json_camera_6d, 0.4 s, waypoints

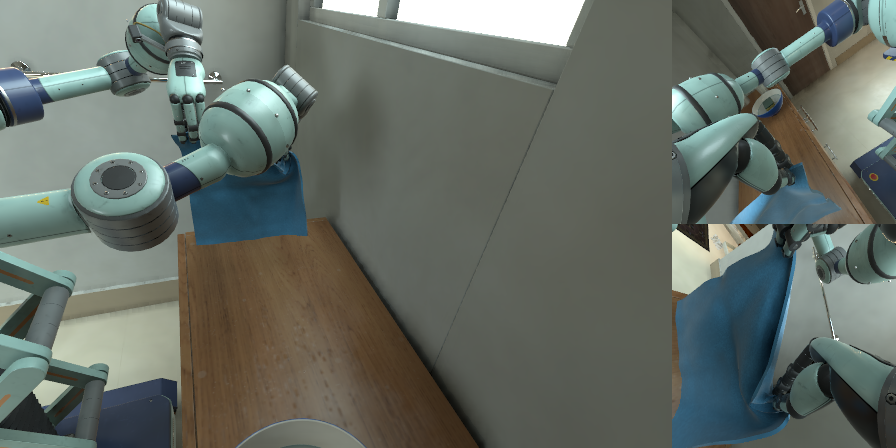R -125 -159 782, 21 49 85, -82 -38 42, 0, tips 15 38 125, 22 51 126, 3 49 127, -12 47 121. L -293 -172 665, -12 83 54, -37 -55 75, 0, tips 16 -39 124, 21 -50 126, 3 -50 127, -12 -47 122. Camera 548, 11 -84 -53
{"right": {"position": [-0.125, -0.159, 0.782], "rotation": [-0.531, 0.783, -0.324, -0.821, -0.383, 0.423], "gripper": 0.000, "thumb": [0.015, 0.038, 0.125], "index": [0.022, 0.051, 0.126], "middle": [0.003, 0.049, 0.127], "ring": [-0.012, 0.047, 0.121]}, "left": {"position": [-0.293, -0.172, 0.665], "rotation": [-0.922, 0.110, -0.371, -0.368, -0.546, 0.753], "gripper": 0.000, "thumb": [0.016, -0.039, 0.124], "index": [0.021, -0.050, 0.126], "middle": [0.003, -0.050, 0.127], "ring": [-0.012, -0.047, 0.122]}}

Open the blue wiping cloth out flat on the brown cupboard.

{"right": {"position": [-0.124, -0.159, 0.782], "rotation": [-0.531, 0.783, -0.324, -0.822, -0.382, 0.423], "gripper": 0.000, "thumb": [0.020, 0.077, 0.103], "index": [0.018, 0.026, 0.113], "middle": [0.005, 0.035, 0.119], "ring": [-0.012, 0.047, 0.121]}, "left": {"position": [-0.293, -0.172, 0.665], "rotation": [-0.922, 0.110, -0.371, -0.368, -0.546, 0.753], "gripper": 0.000, "thumb": [0.021, -0.077, 0.103], "index": [0.018, -0.025, 0.113], "middle": [0.006, -0.035, 0.118], "ring": [-0.012, -0.047, 0.122]}}
